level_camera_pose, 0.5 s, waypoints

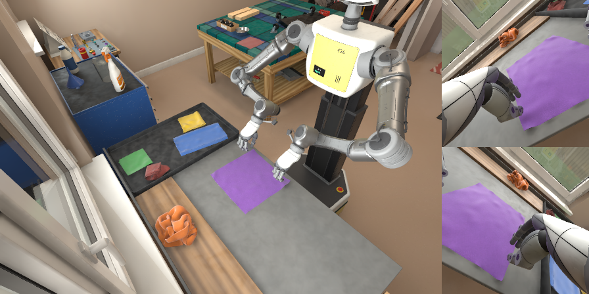R 82 987 947, 0 100 0, -80 0 -60, 20, tips 16 32 134, 24 68 136, 7 69 136, -12 69 131. L 219 988 761, 0 100 0, 80 0 60, 19, tips 16 -33 134, 25 -68 136, 7 -69 136, -11 -69 131. Base. Camera 1061, -5 72 70, 100 7 0
R520747487500600500420500440020t500500500i500500500m500500500r500500500 L555747440500600500580500560019t500500500i500500500m500500500r500500500 B500500500

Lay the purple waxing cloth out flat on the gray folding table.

R519761485500600500420500440020i500501499m500499499 L553761438500600500580500560019
